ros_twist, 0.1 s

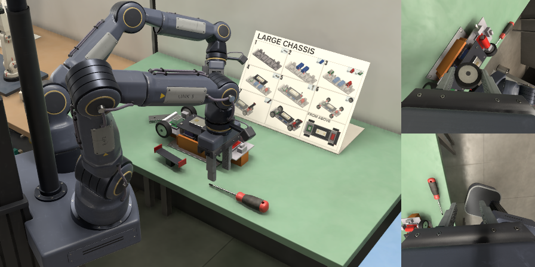R 311 -331 217, 0 0 -100, -93 -36 0, 48. L 552 86 135, -37 -52 -77, -37 -68 64, 55. Base. Camera -327 -1349 1101, 42 73 -54, 86 -51 -1

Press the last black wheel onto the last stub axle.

right_twist: {linear: {x: 0.000, y: 0.000, z: 0.000}, angular: {x: 0.00, y: 0.00, z: 0.00}}
right_gripper: {position: 0.048}
left_twist: {linear: {x: 0.147, y: -0.222, z: -0.001}, angular: {x: -0.15, y: 0.86, z: 0.97}}
left_gripper: {position: 0.046}
cmd_vel: {linear: {x: 0.000, y: 0.000}, angular: {z: 0.00}}
